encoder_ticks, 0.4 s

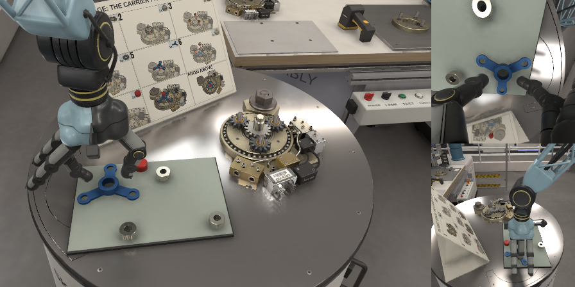R joints -22 25 35 128 -27 33 -108, 368 392 60, 1 0 -100, -100 -10 -1, 52, tips 0 -39 176, 30 125 157, 0 36 178, -30 125 157. Torso joints 624. Base. Camera 508 -99 584, 10 73 -67, 99 -8 7
1794,2338,2442,3502,1740,2428,815,52,0,-39,176,30,125,157,0,36,178,-30,125,157,624,0,0,2048

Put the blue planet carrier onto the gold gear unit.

1793,2343,2440,3501,1738,2426,816,50,0,-39,176,30,125,157,0,34,178,-30,126,156,624,0,0,2048
